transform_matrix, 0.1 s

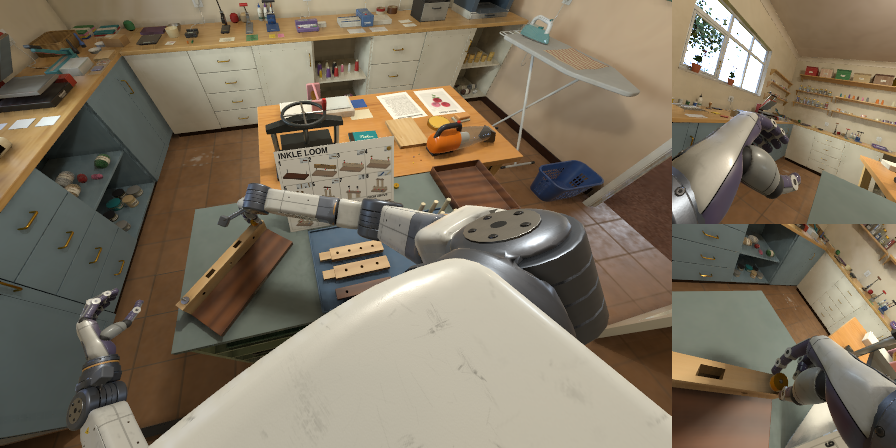R 651 -95 955, 1 1 -100, 100 8 1, 3, tips 2 34 125, 28 59 126, 6 45 74, -10 41 66, -22 40 59. L 581 290 1007, 68 -67 -31, -70 -46 -55, 46, tips 15 -16 124, 20 -77 125, 4 -77 125, -13 -78 121, -28 -80 109. Base. Camera 107 -43 1611, 45 -34 -83, -61 -79 0
right matrix: -0.081 0.997 0.010 0.651 0.997 0.081 0.009 -0.095 0.008 0.011 -1.000 0.955; gripper: 0.003; thumb: 0.002 0.034 0.125; index: 0.028 0.059 0.126; middle: 0.006 0.045 0.074; ring: -0.010 0.041 0.066; little: -0.022 0.040 0.059
left matrix: -0.225 -0.702 0.676 0.581 -0.587 -0.456 -0.669 0.290 0.778 -0.547 -0.309 1.007; gripper: 0.046; thumb: 0.015 -0.016 0.124; index: 0.020 -0.077 0.125; middle: 0.004 -0.077 0.125; ring: -0.013 -0.078 0.121; little: -0.028 -0.080 0.109
base: 0.000 0.000 0.000

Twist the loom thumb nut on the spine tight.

right matrix: -0.081 0.997 0.009 0.651 0.997 0.081 0.008 -0.096 0.007 0.010 -1.000 0.955; gripper: 0.000; thumb: 0.013 0.040 0.123; index: 0.021 0.052 0.123; little: -0.021 0.040 0.060
left matrix: -0.225 -0.702 0.676 0.581 -0.587 -0.456 -0.669 0.290 0.778 -0.547 -0.310 1.006; middle: 0.004 -0.078 0.125; ring: -0.013 -0.077 0.121; little: -0.028 -0.080 0.110
